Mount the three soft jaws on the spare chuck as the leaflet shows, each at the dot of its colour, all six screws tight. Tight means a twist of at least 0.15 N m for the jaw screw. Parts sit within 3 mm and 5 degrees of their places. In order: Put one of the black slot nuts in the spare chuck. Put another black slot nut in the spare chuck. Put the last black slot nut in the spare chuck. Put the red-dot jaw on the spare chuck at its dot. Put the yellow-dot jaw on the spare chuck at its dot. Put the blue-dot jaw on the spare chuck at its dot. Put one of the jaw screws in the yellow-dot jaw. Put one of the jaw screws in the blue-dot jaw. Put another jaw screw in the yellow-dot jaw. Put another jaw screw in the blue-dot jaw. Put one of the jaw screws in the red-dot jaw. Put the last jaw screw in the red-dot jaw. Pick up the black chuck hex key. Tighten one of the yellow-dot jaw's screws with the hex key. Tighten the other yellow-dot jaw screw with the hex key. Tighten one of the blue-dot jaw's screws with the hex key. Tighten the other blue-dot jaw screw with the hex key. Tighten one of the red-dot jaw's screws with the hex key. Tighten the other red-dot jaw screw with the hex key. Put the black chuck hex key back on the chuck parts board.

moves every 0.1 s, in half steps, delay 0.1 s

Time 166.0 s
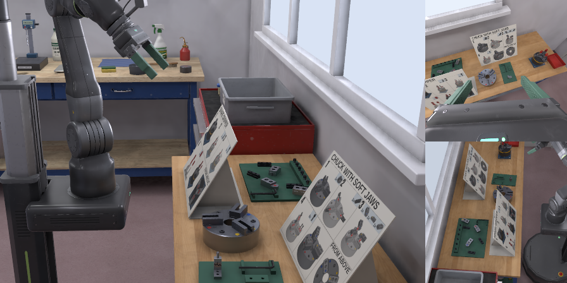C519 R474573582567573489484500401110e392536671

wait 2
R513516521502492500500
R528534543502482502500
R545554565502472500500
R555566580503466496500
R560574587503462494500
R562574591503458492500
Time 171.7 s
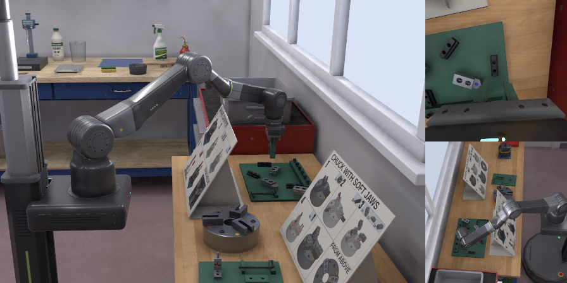C519 R568691739500600500499500600031e491595703

hold
hold
R498496496
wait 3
R497498494 B500501500
R497498490 B500503500
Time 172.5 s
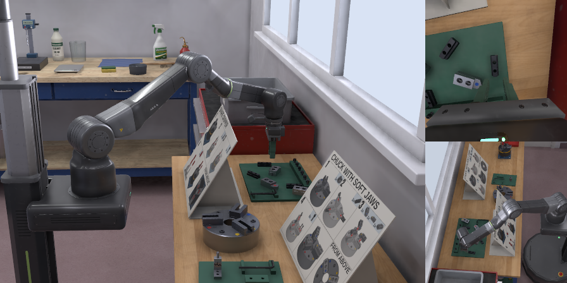C519 R568691739500600500500500600031e491594703

R498496486 B501506500
R497498480 B502509500
R497498476 B502511500
R496498472 B502513500
R496496470 B502514500
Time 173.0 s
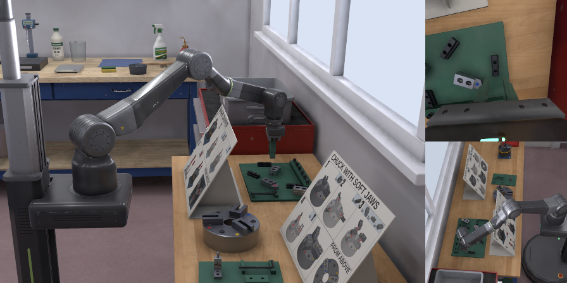C519 R568691739500600500500500600031e491592705

R496498470 B502514500
R494498472 B502513500
R495498474 B502511500
R497498480 B501509500
R498498486 B501506500
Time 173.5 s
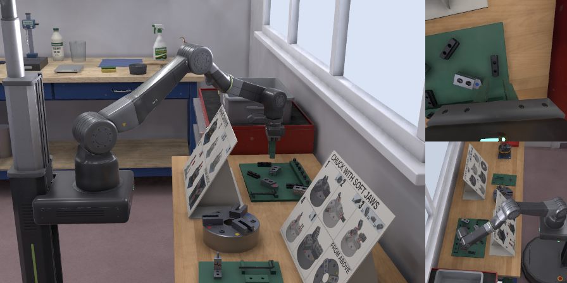C519 R568691739500600500500500600031e492588709

R497498492
hold
hold
hold
R498498498
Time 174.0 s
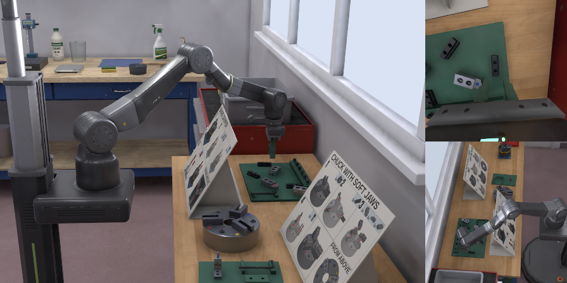C519 R568691739500600500500500600031e492587709

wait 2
R500512498500502500500
R502528498500504500500
R501536496
R501534496
R500526498
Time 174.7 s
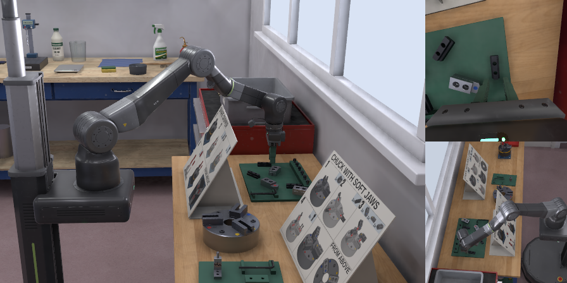C519 R568697738500600500501500600031e493590710

R498516498
R498506498
R498502498
hold
hold
R498498498500500500470
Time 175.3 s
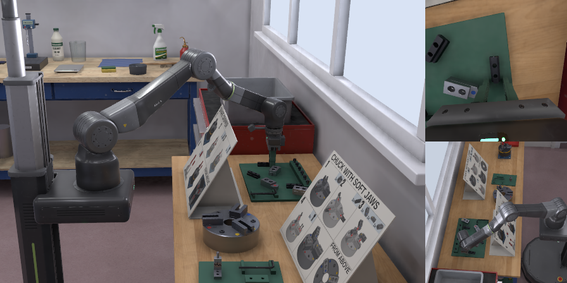C519 R568701738500600500501500600031e494593710

hold
hold
hold
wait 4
R500484498
R500466498502502500500
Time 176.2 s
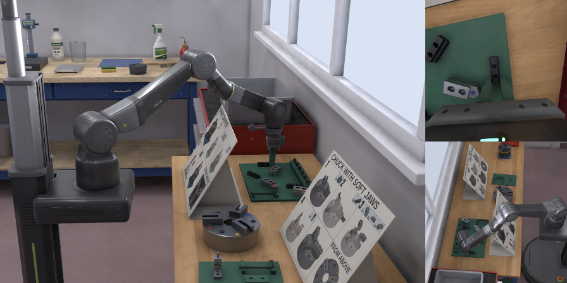C519 R569700738500600500501500600019e494593710

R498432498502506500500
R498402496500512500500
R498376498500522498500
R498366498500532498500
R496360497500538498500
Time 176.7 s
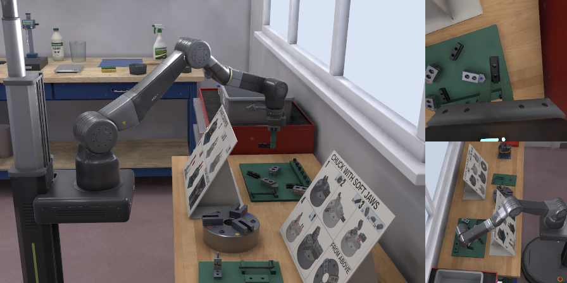C519 R569673738502600500518500598019e488579706

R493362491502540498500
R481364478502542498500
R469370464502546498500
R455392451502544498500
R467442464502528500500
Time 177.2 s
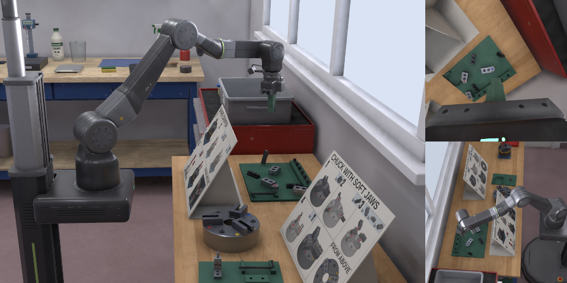C519 R562639731504600500555497583000e475561697

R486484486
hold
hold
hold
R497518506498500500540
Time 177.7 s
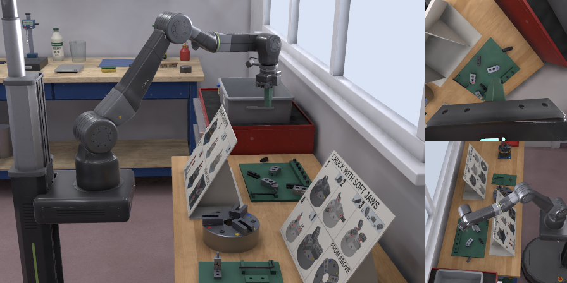C519 R561637730504600501559497581000e474560696

R498542516496498499540
R499570526492494497540
R498586534487492496540
R497598541483490496540
R497602541481490494540
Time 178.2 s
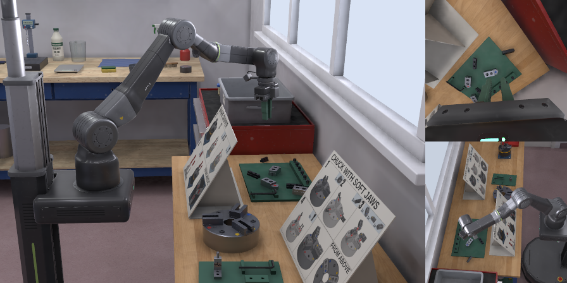C519 R561654737506600493555503583030e477565703

R499604540481490494530
R499604540481488496500
R499600538483490496500
R497594537485492496500
R498572529490494497500
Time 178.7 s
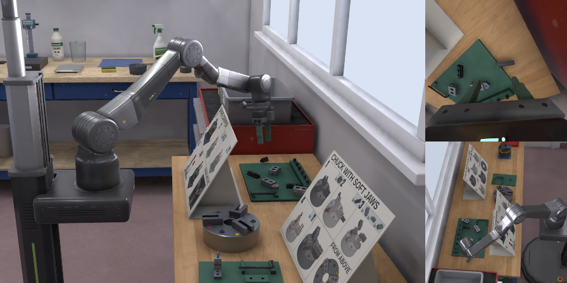C519 R561684749511596475547517587070e483588721

R497552521
R497524508
R498506502
hold
hold
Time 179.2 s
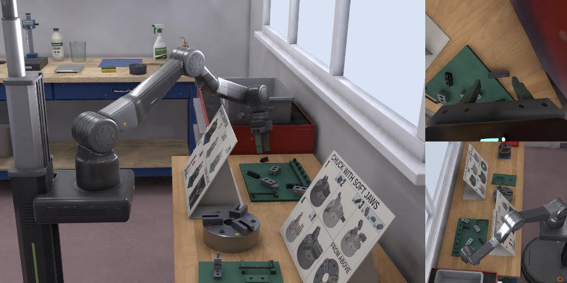C519 R561692752511596473546519587070e484594724

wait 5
R498510498498500500500
R500524498496500501500
R500532500
R500530498
R498522498
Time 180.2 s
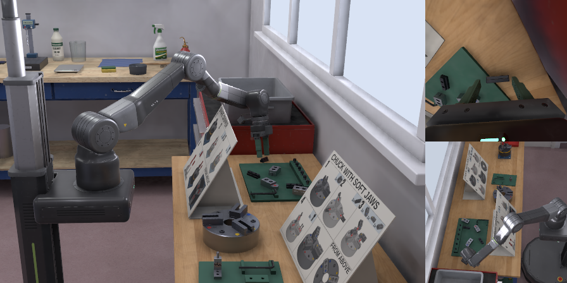C519 R561698753511595472546521587070e486599726

R498514498
R498506498
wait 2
R498498498500500500460
R498498498500500500460
R498498498500500500460
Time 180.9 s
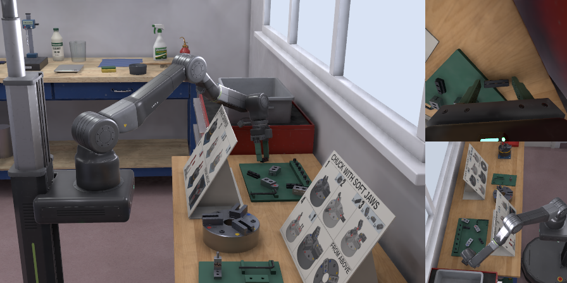C519 R561700753511595472546521587070e486600726

R500498498500500500460
R500498498500500500490
R498498498500500500490
R498498496500500500490
hold
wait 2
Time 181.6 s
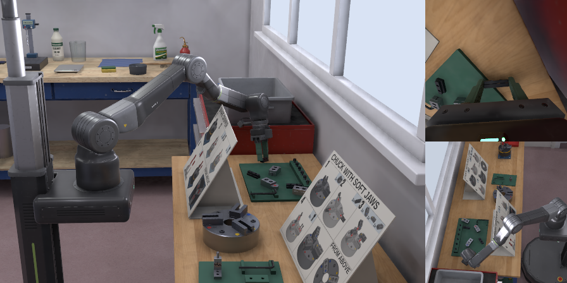C519 R561700752511595471545521587055e486600726

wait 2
R498482498
R497466494
R496448472500504500500
R496440442500508500500
R496444404499512504500
R494458378495514507500
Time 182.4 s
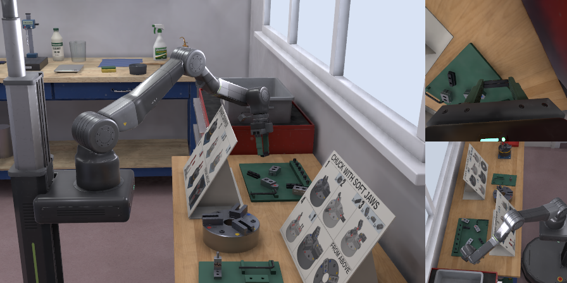C519 R561689744509595471549521585055e485588719

R493470366493518509500
R490476364491520509500
R490482362493520509500
R490486362497522508500
R488488364508526513500
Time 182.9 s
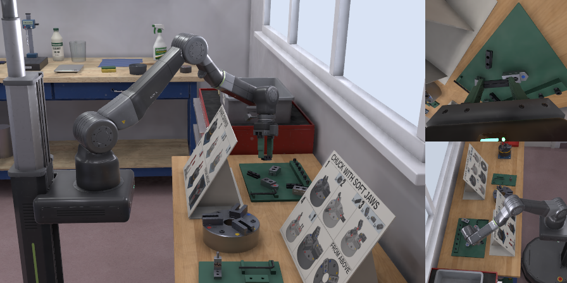C519 R558683708496594466560529574055e488576701

R487488369518528516500
R484488373529532518500
R478488376537534517500
R470488379543534517500
R463486384548536514500
